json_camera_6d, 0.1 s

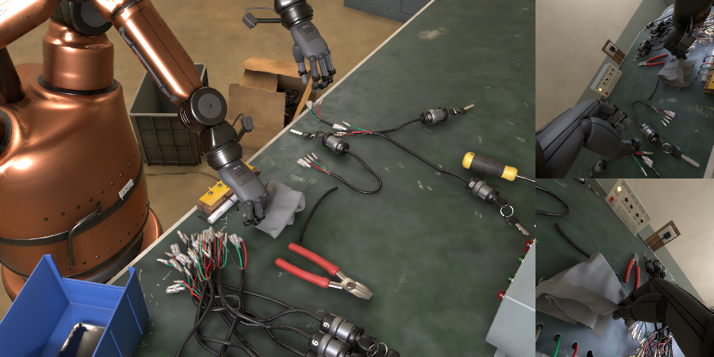R -22 68 990, 7 75 66, 64 47 -61, 0, tips 11 35 106, 16 44 106, 4 42 106, -11 38 102. L 85 -191 1081, 9 77 63, -53 -50 68, 24, tips 12 -21 104, 17 -58 105, 3 -57 105, -11 -58 103. Camera 755, -5 -72 -69
{"right": {"position": [-0.022, 0.068, 0.990], "rotation": [0.764, -0.462, 0.449, 0.641, 0.470, -0.607], "gripper": 0.000, "thumb": [0.011, 0.035, 0.106], "index": [0.016, 0.044, 0.106], "middle": [0.004, 0.042, 0.106], "ring": [-0.011, 0.038, 0.102]}, "left": {"position": [0.085, -0.191, 1.081], "rotation": [-0.842, 0.401, -0.362, -0.532, -0.500, 0.683], "gripper": 0.024, "thumb": [0.012, -0.021, 0.104], "index": [0.017, -0.058, 0.105], "middle": [0.003, -0.057, 0.105], "ring": [-0.011, -0.058, 0.103]}}

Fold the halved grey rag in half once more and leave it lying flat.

{"right": {"position": [-0.022, 0.051, 0.975], "rotation": [0.764, -0.462, 0.450, 0.641, 0.469, -0.607], "gripper": 0.001, "thumb": [0.014, 0.058, 0.097], "index": [0.016, 0.029, 0.100], "middle": [0.004, 0.035, 0.103], "ring": [-0.011, 0.038, 0.102]}, "left": {"position": [0.085, -0.191, 1.081], "rotation": [-0.842, 0.401, -0.362, -0.532, -0.500, 0.683], "gripper": 0.025, "thumb": [0.012, -0.021, 0.104], "index": [0.018, -0.058, 0.105], "middle": [0.003, -0.058, 0.105], "ring": [-0.011, -0.058, 0.103]}}
